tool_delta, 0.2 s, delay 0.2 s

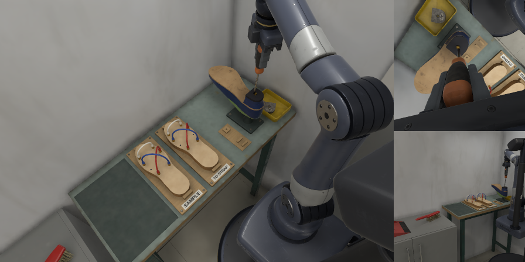R 150 555 614, -2 100 0, 21 0 -98, 29. Base. Camera 884, -6 83 55, 100 7 0

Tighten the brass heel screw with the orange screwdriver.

R500500500499501511471
